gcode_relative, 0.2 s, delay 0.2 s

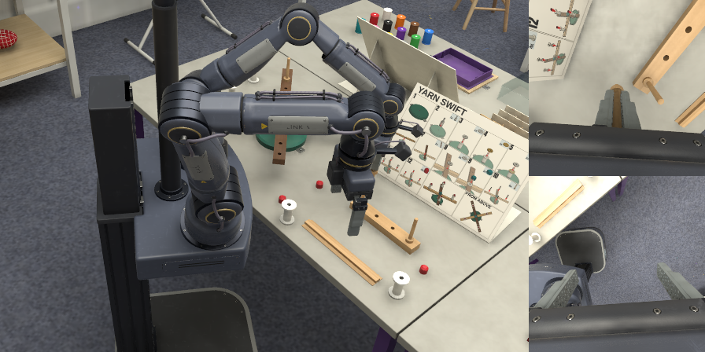R 288 -398 414, 0 0 -100, 0 -100 0, 110. L 557 45 127, 0 0 -100, -54 -84 0, 9. Base. Camera -87 -1224 1260, 18 73 -66, 98 -18 7

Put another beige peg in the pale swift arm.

T1 G91 G1 X-0.1 Y0.4 Z0.1
T2 G91 G1 X-6.6 Y48.6 Z9.1 A0.0 B0.0 C0.0 S0.0
